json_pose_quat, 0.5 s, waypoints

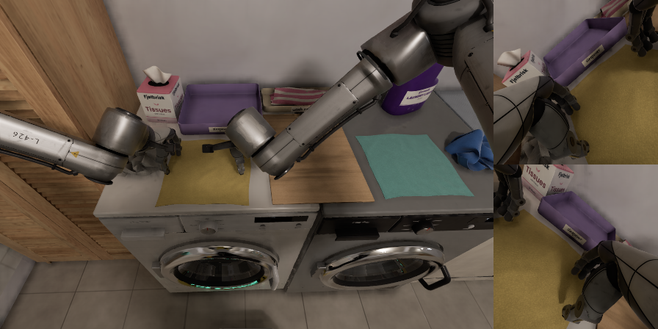R 592 23 42, 1 0 -100, 100 10 1, 55, tips 13 15 134, 25 86 136, 6 87 135, -12 87 131. L 592 216 42, 0 0 -100, -99 10 0, 55, tips 13 -16 134, 25 -86 135, 6 -87 135, -11 -87 131. Base. Head 0 49. Camera 135 1 553, 66 0 -76, 0 -100 0
{"right": {"position": [0.592, 0.023, 0.042], "rotation": [0.001, 0.671, 0.741, 0.002], "gripper": 0.055, "thumb": [0.013, 0.015, 0.134], "index": [0.025, 0.086, 0.136], "middle": [0.006, 0.087, 0.135], "ring": [-0.012, 0.087, 0.131]}, "left": {"position": [0.592, 0.216, 0.042], "rotation": [0.000, 0.670, -0.743, -0.001], "gripper": 0.055, "thumb": [0.013, -0.016, 0.134], "index": [0.025, -0.086, 0.135], "middle": [0.006, -0.087, 0.135], "ring": [-0.011, -0.087, 0.131]}, "base": [0.000, 0.000, 0.000], "head": [0.000, 0.852]}

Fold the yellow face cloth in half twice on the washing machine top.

{"right": {"position": [0.593, 0.023, 0.016]}, "left": {"position": [0.592, 0.215, 0.016], "rotation": [-0.001, 0.673, -0.740, 0.002], "thumb": [0.013, -0.015, 0.134], "middle": [0.006, -0.086, 0.135], "ring": [-0.011, -0.088, 0.131]}}
